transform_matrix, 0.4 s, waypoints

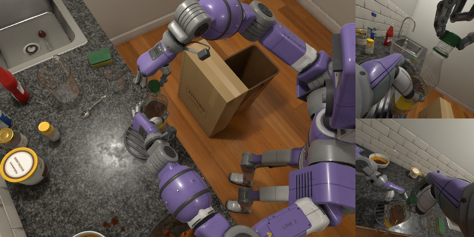R 614 -2 322, 1 7 -100, 82 57 5, 28, tips 16 23 125, 24 64 126, 7 66 125, -10 43 56. L 614 4 181, -15 -85 -50, -99 17 0, 71, tips 14 -2 125, 21 -87 125, 3 -87 126, -13 -87 122. Camera 505 378 947, 3 -42 -91, -98 -20 6
right matrix: -0.572 0.820 0.009 0.614 0.819 0.570 0.072 -0.002 0.054 0.049 -0.997 0.322; gripper: 0.028; thumb: 0.016 0.023 0.125; index: 0.024 0.064 0.126; middle: 0.007 0.066 0.125; ring: -0.010 0.043 0.056
left matrix: -0.087 -0.985 -0.147 0.614 -0.492 0.171 -0.854 0.004 0.866 -0.002 -0.500 0.181; gripper: 0.071; thumb: 0.014 -0.002 0.125; index: 0.021 -0.087 0.125; middle: 0.003 -0.087 0.126; ring: -0.013 -0.087 0.122

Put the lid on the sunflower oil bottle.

right matrix: -0.572 0.820 0.010 0.612 0.819 0.570 0.072 -0.003 0.053 0.049 -0.997 0.322; gripper: 0.013; thumb: 0.020 0.061 0.110; index: 0.021 0.045 0.119; middle: 0.006 0.049 0.117
left matrix: -0.088 -0.985 -0.146 0.614 -0.493 0.170 -0.853 0.004 0.866 -0.003 -0.500 0.182; gripper: 0.056; thumb: 0.017 -0.040 0.120; index: 0.021 -0.065 0.123; middle: 0.004 -0.076 0.124; ring: -0.012 -0.082 0.122
